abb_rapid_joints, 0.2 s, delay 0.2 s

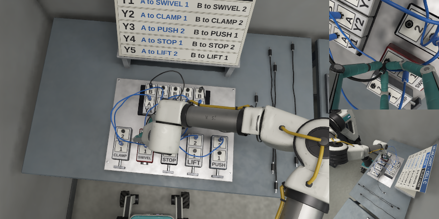R joints 101 28 -124 107 -102 45 91, 479 5 76, 22 23 -95, -97 15 -18, 7, tips 0 -11 199, 8 6 198, -9 6 198. Torso joints 431. Base. Camera 310 -67 1083, 24 1 -97, 2 -100 -1
MoveAbsJ [100.6,27.8,-123.7,106.8,-102.3,44.6,91.5], vmax, fine, tool0;
g_MoveTo 7.5;
Set_thumb [0.0,-10.5,198.6];
Set_index [7.5,5.6,198.4];
Set_middle [-8.7,5.9,198.4];
Set_torso [430.9];
Set_base [0.0,0.0,0.0];

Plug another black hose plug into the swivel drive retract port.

MoveAbsJ [100.3,27.8,-123.7,106.6,-102.4,44.5,91.4], vmax, fine, tool0;
g_MoveTo 0.0;
Set_thumb [0.0,-0.6,195.5];
Set_index [-3.2,-1.9,193.8];
Set_middle [3.2,-1.7,193.6];
